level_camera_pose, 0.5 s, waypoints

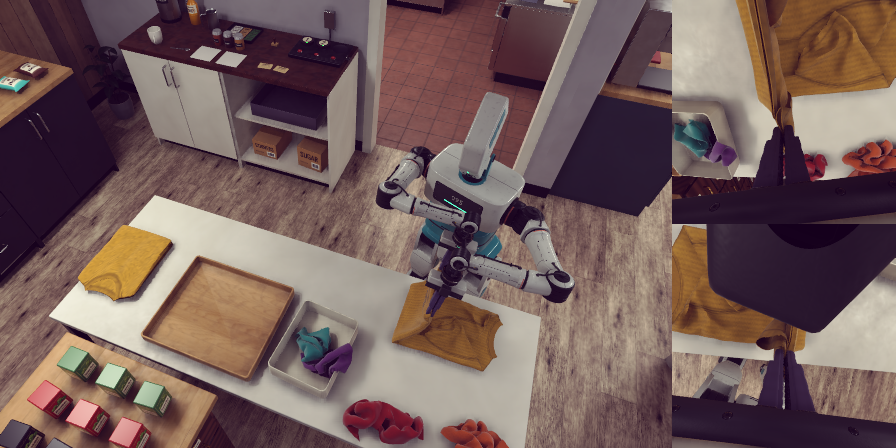R 405 1479 1011, -20 98 -4, -92 -17 35, 4. L 331 1480 819, -25 94 -21, 92 17 -35, 4. Base. Camera 1721, 0 77 64, 100 1 0
R601870503480598496408483535004 L583870455475594479592517465004 B500500500

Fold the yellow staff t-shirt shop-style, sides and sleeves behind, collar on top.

R598870504480598498410483539001 L578870457473594480590518461001 B500500529
